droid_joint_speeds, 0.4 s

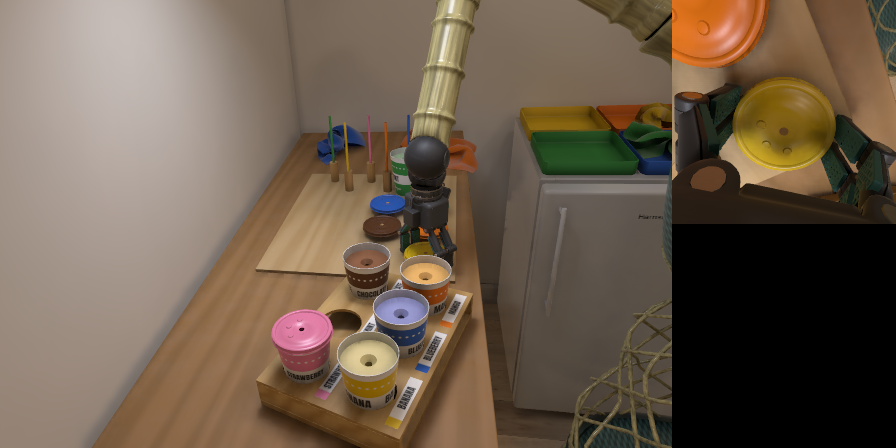R joints 125 14 30 118 -71 -34 30, 613 -69 824, 0 0 -100, -70 71 0, 93. Torso joints 634. Camera 555 854 1438, 23 -84 -49, -97 -22 -8

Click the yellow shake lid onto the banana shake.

[-0.01, 0.00, 0.00, -0.01, 0.00, 0.00, 0.00, 0.26, 0.000]
